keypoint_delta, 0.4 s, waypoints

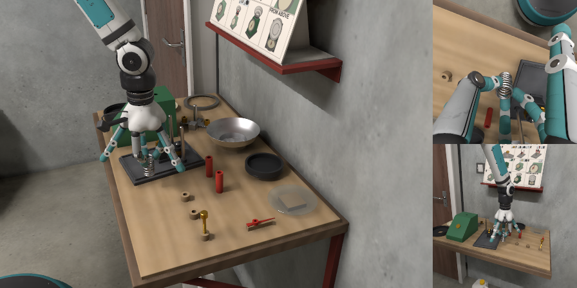R -174 496 803, 0 100 -1, 24 1 97, 22, tips 0 -19 146, 100 -32 140, 11 15 146, -12 17 147, -95 -31 143. Base. Camera 604, -1 50 87, 100 1 0

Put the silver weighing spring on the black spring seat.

R519468578495501520503501487t500514492i500500500m493491494r507488493l496498497 B500500500
